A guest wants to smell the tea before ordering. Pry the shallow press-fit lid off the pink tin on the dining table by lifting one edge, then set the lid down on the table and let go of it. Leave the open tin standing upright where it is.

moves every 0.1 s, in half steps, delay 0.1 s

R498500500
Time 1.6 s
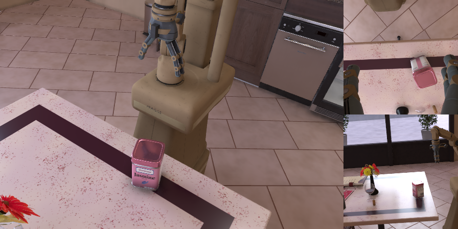C539 R504594417500600500585500447106t500437622i510562623m490562623e510567461

R499504488498498500500t500505500i500495500m500495500
R499512472496494500500
R498518458492490503500
R495520452490490503500t500504500i500496500m500496500
R494524448490488503500t500502500i500500499m500500499
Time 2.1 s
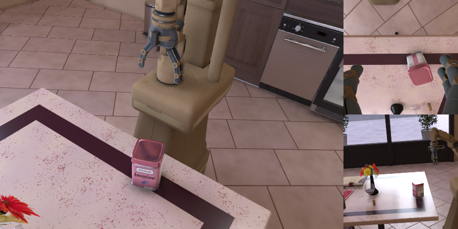C539 R503598407498600494588499453099t500443623i510556624m490556624e510570456

R496528444488486503500t500508502i500493501m500493501
R496528444486486503500t500501500i500499500m500499500
R494528444487486505500t500506501i500494501m500494501
R494528446485484506500t500515502i500488502m500488502
R494532446484484504500t500501500i500498500m500498500
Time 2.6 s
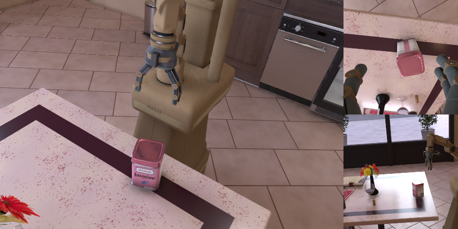C539 R503606394495599484594499465086t500450624i510550624m490550624e510577449

R495534450484484504500t500495498i500504499m500504499
R493534454485484506500
R494532460485484506500
R496532464484484504500
R497532468486486503500
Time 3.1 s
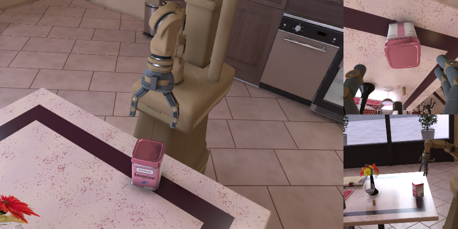C539 R502617381495595470598499481094t500445622i510554623m490554623e510576449

R495530474490490503500
R496528480494494503500
R496526484
R497524488
R497520490
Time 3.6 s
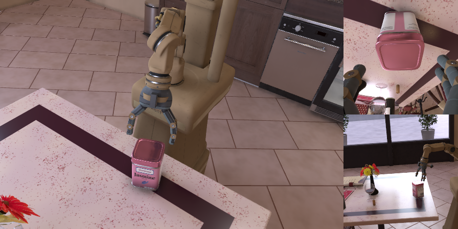C539 R501624376494594467599500484094t500445622i510554623m490554623e510578448

R497512494
R498504498
hold
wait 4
R496500502
hold
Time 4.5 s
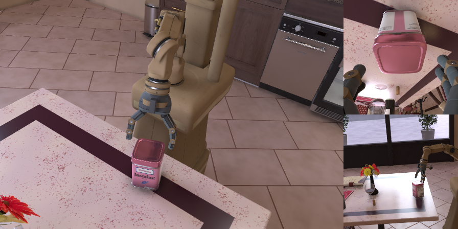C539 R501625376494594467599500484094t500445622i510554623m490554623e510579447

hold
R498500500t500501500
R498508496t500503500
R499518494t500509501i500495501m500495501
R499522492t500502500i500498500m500498500
R499520492t500504501i500497501m500497501
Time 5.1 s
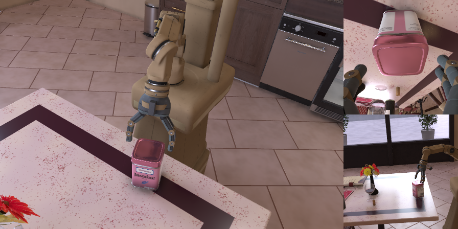C539 R501628375494594467599500484088t500450622i510552624m490552624e510580446

R497516492t500511501i500491501m500491501
R497514494t500499500i500499500m500499500
R498510496t500505500i500495500m500495500
R500508498t500494499i500504499m500504499
Rt500495499i500503499m500503499
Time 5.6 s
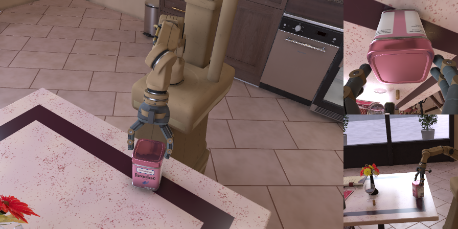C539 R501632373494594467599500484080t500453623i510547624m490547624e509582445

Rt500494499
Rt500497499
Rt500499500
Rt500506500i500498500m500498500
Rt500507501i500495500m500495500
Rt500506500
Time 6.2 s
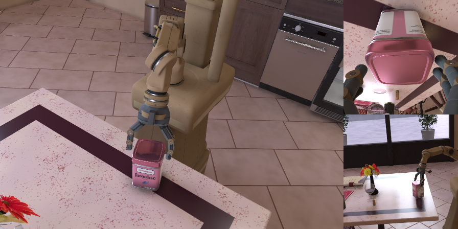C539 R501632373494594467599500484086t500450622i510550623m490550623e509582445

Ri500495500m500495500
Rt500497500i500495500m500495500
Rt500502501i500496501m500496501
Rt500516501i500488501m500488501
Rt500530498i500480500m500480500
Rt500533496i500476498m500476498
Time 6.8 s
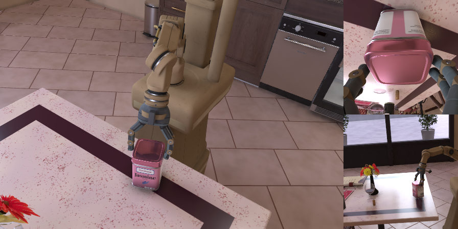C539 R501632373494594467599500484077t500453623i510545624m490545624e509582445

Rt500533495i500474497m500474497
Ri500473497m500473497
hold
Ri500474498
hold
R498500500500500498500
R496502500
R496502500500500498500
R498502500500500496500
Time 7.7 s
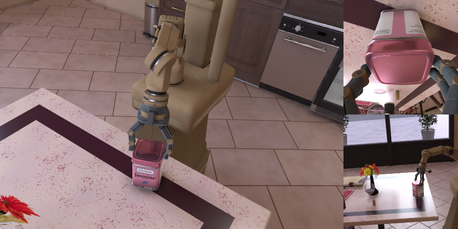C539 R501632373495594466599499484075t500455623i510544623m490544623e509582445

R498502500499500494500
hold
R498502500499498494500
hold
R500502502499500494500
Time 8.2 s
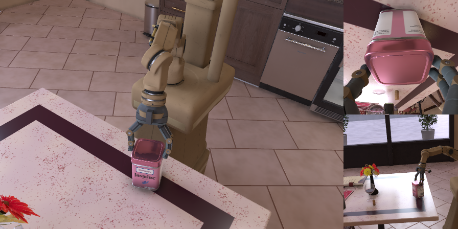C539 R500632373498594466599496485075t500454622i510544623m490544623e508582445

R500502502499500492500
R500500500499500492500
R500500500499500492500
hold
hold
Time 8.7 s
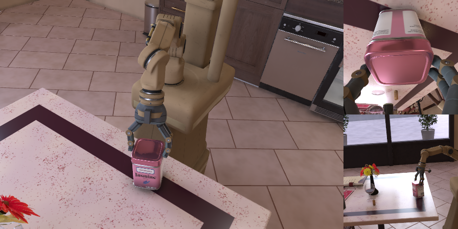C539 R500632373502594465599493485075t500454622i510543624m490544623e507581446

hold
R500506502
R500508502
hold
R502506498
R504506498499500494500
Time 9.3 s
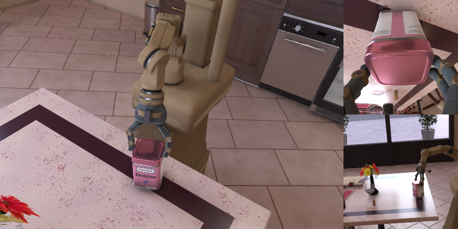C539 R501632373501594465599493485075t500454622i510544624m490544623e507581446

R504506500
R504506500499500492500
R506506499
R504506500501502492500i500476498m500476498
R504504500501502490500
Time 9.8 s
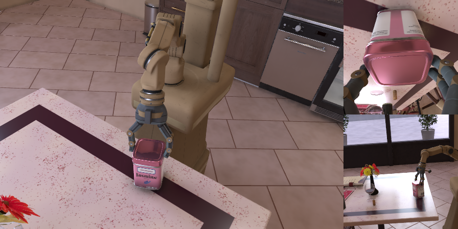C539 R502632373503593465598491485075t500454622i510543624m490543623e507581446

R502504500499500490500
R500506498
R500506498499500494500
hold
hold
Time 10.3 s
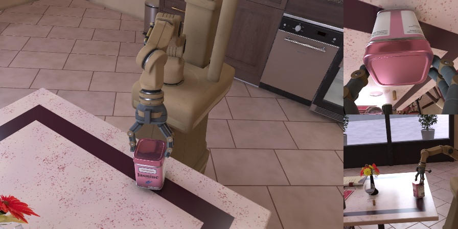C539 R502632373505593464598488484075t500453622i510543624m490543623e507581446

R502508498
hold
R502510498
R502512498
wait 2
R502512496
hold
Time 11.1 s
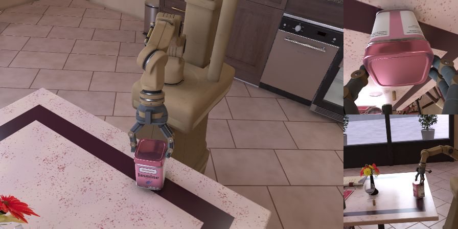C539 R503632373506593464598488484075t500453622i510543624m490543623e507581446

hold
R502512496
hold
R502512498
hold
hold
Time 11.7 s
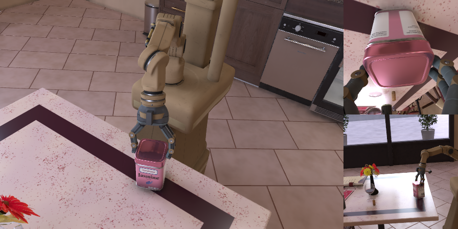C539 R503633373505593464598488484075t500453622i510543624m490543623e508581446

hold
R500508496501500494500
R500506496501500492500
R500506498499498492500
R500504498499498492500
R502504498499500492500
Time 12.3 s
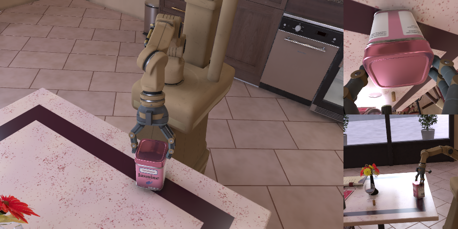C539 R503633373507593464598487485075t500453622i510543624m490543623e507581446

R500502498
R500502500
R500502500
R500500500
hold
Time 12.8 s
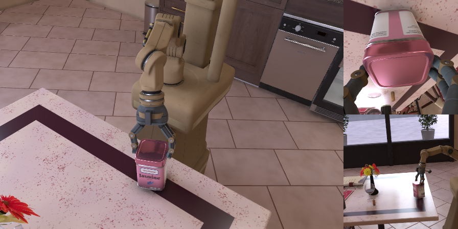C539 R503632373509593464598485485075t500453622i510543624m490543623e507581446

R498500500500500496500
R498498500
R500498500
R500498500
R500496500t500535496i500477498
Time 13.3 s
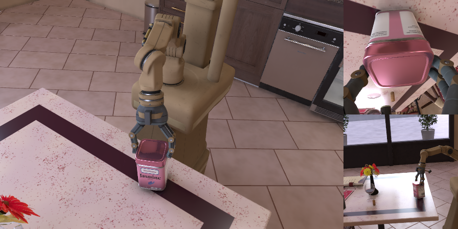C539 R503632372510593464597484485075t500453622i510543624m490543623e507581446

R498496500
hold
hold
hold
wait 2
R498496502500500502500
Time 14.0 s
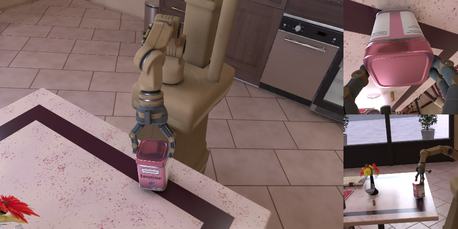C539 R503632372510593464597483485075t500454622i510543624m490543623e506582446

R496496502500500504500
R496496502501500506500
R496498502501500508500
R494498503501500510500
R494500503501500508500
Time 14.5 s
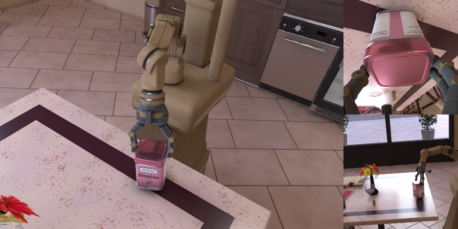C539 R502632373503594465598491484075t500454622i510543624m490543623e508581445

R494500503501500506500
R496500504500500504500
R496500502
hold
R498500502
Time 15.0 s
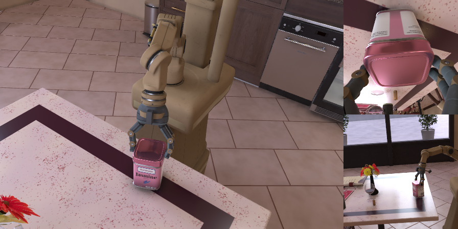C539 R502632373501594465599493484075t500454622i510543624m490544623e508581446

hold
R498500502
hold
hold
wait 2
R498500502500500502500
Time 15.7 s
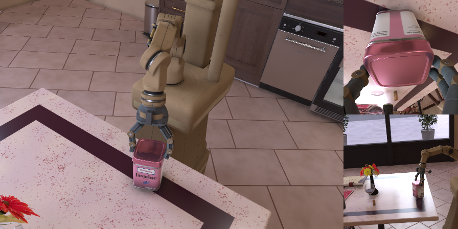C539 R501633373501594465599493484075t500454622i510543624m490544623e508581446

R498502502
R500502502
hold
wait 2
R498498500
hold
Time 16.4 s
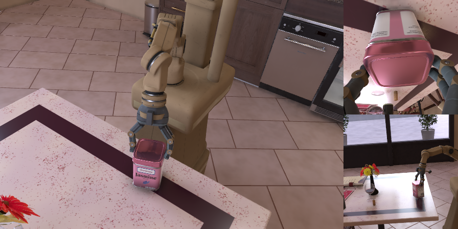C539 R502633373500594465599494484075t500454622i510543624m490544623e508581446

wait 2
R498500502t500521499i500486499m500485499
Rt500504500i500497500m500497500
Rt500499500i500501500m500501500
Rt500498500i500501500m500501500
Rt500498500i500502500m500502500
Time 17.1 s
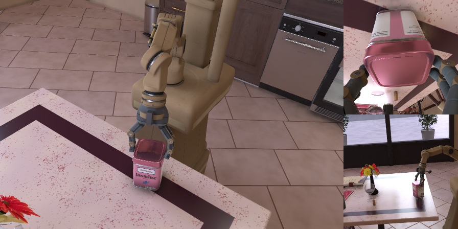C539 R502633373500594465599494484081t500451622i510546623m490546623e508581446

Rt500498500i500502500m500502500
Rt500493499i500507500m500507500
Rt500494500i500507500m500507500
Rt500496500i500505500m500505500
hold
Rt500501501
Rt500501500
hold
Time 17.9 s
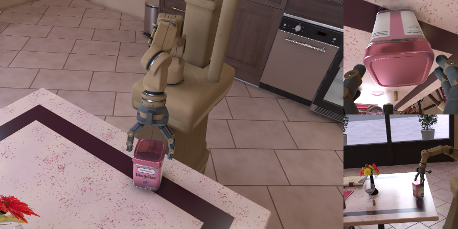C539 R502633373500594465599494484092t500446622i510552623m490553623e508581446

hold
R500504500500500502500
R500508500501500506500
R500510500501500508500
R498510500501500508500
R498510500503500510500
R498510500503500510500
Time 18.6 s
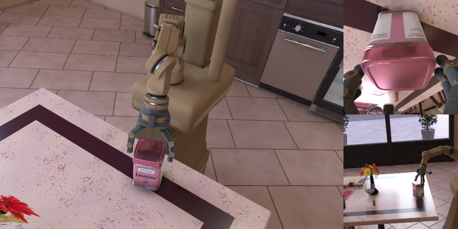C539 R501635373493594467599502484092t500446622i510552623m490553623e510582445

R500508500501498508500
R500506500501500506500
R498504500500500504500
hold
hold
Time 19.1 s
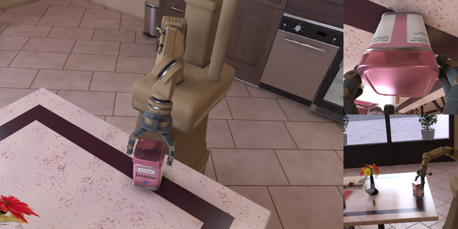C539 R502637373489594467599507485092t500446622i510552623m490553623e511582445

hold
Rt500506500i500495500m500495500
Rt500511500i500490500m500489500
Rt500512500i500489500m500488500
Rt500509500i500491500m500495500
Rt500494500i500496500m500495500
Rt500505501i500492500m500492500
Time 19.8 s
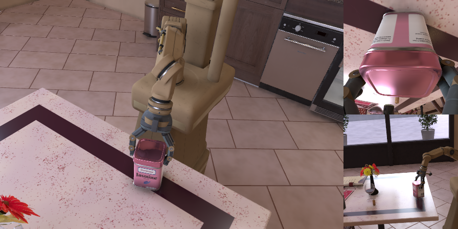C539 R501637373489594467599507485074t500455622i510544623m490544623e511582445

Rt500519500i500484499m500482499
Rt500533497i500478498m500477498
Ri500478498
Rt500533495i500473497m500473497
Rt500532495
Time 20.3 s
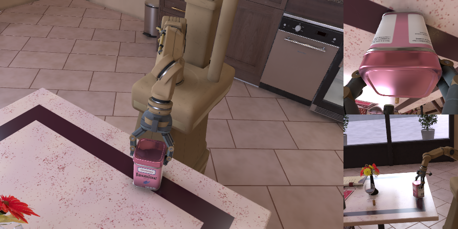C539 R502637373489594467599506485071t500456622i510542623m490542623e511582445

Rt500531496
Rt500529496i500474497m500474497
Rt500530495i500473496m500472496
R498502500
R498502500500500502500
R498504500500500504500
R498504500500500504500
R498506500501500506500
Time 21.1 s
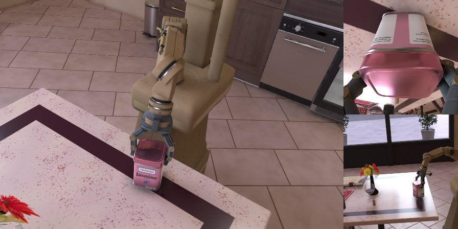C539 R502637373488594467599508485071t500457622i510542623m490542623e511582445

hold
R496506498503500506500
R496508498503500508500
R496508500501500508500
R494508501t500530496i500471497
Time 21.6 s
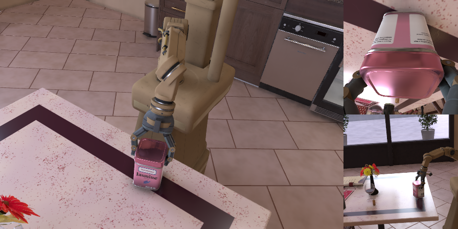C539 R502637373485593467598511485071t500457622i510543623m490542623e512582444

R494508499503502506500
R494508499
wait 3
R492508499
hold
R490510501
